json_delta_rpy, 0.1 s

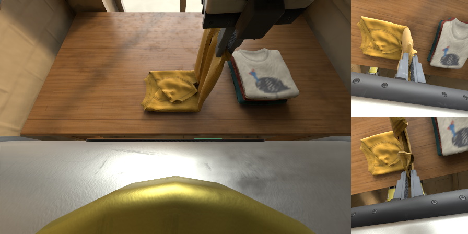R 301 -94 1054, 25 -5 -97, 0 -100 5, 7. L 436 -93 1055, 0 -5 -100, 0 -100 5, 6. Base. Head 0 69. Camera 96 0 1223, 36 0 -93, 0 -100 0

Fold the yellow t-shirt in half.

{"right": {"position": {"x": 0.1, "y": -5.2, "z": -4.3}}, "left": {"position": {"x": 0.1, "y": -5.9, "z": -3.9}, "grip": 0.04}}
